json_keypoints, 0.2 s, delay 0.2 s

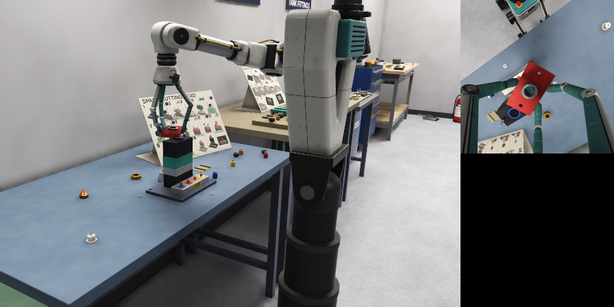R 560 -187 239, 0 0 -100, 89 45 0, 54, tips 0 -48 199, 20 15 198, -22 15 198. Base. Camera -237 823 548, 47 -84 -29, -87 -49 3
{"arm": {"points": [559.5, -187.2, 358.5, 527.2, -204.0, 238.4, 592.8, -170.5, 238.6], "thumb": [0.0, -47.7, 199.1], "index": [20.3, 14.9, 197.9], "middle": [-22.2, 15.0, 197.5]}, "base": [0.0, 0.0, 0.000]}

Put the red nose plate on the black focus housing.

{"arm": {"points": [597.6, -259.0, 365.5, 568.4, -263.4, 245.6, 626.3, -255.9, 245.4], "thumb": [0.0, -18.0, 194.2], "index": [18.6, -4.7, 194.7], "middle": [-21.5, -3.1, 194.5]}, "base": [0.0, -0.1, 0.000]}
